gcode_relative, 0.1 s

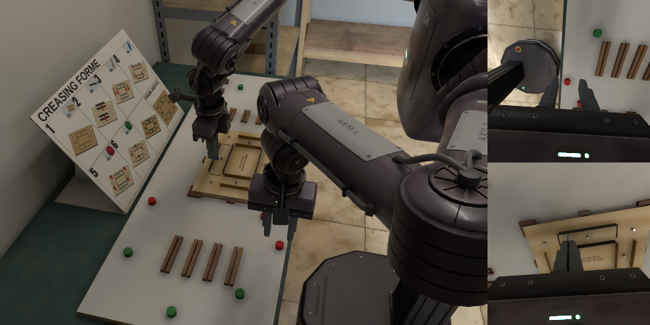R 535 34 87, 0 0 -100, -8 -100 0, 1. L 334 278 137, 0 0 -100, 100 0 0, 32. Base. Camera 295 738 733, 16 -72 -68, -98 -22 0

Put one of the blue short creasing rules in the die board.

T1 G91 G1 X-1.4 Y5.7 Z-3.9 A0.1 B-0.4 C1.2 S0.3
